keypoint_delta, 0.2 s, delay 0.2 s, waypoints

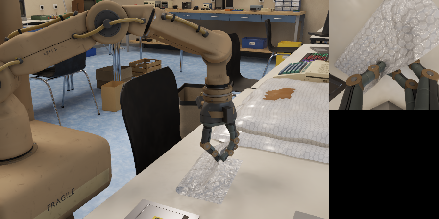R 118 327 654, 8 100 -4, 92 -5 40, 8, tips 0 -5 121, 10 32 124, -10 3 120. Camera 1122, 0 32 95, 100 0 0

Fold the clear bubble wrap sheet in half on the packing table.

R512523495508499501499499498t500500500i500500500m500498499
